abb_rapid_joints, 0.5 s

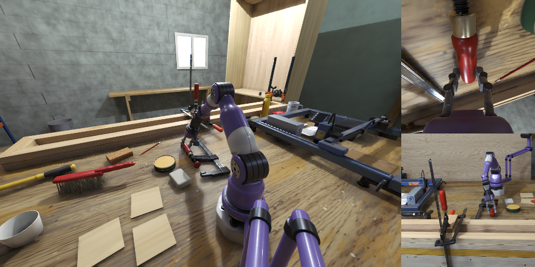R joints 54 43 87 -18 30 9, 318 -323 29, 40 -10 -91, 73 64 25, 33. Camera 28 312 438, 27 -86 -43, -95 -30 0
MoveAbsJ [54.4,43.4,86.6,-17.7,29.6,8.7], vmax, fine, tool0;
g_MoveTo 32.9;

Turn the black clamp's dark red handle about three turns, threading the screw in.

MoveAbsJ [22.1,57.7,69.8,50.2,35.1,-15.7], vmax, fine, tool0;
g_MoveTo 24.1;
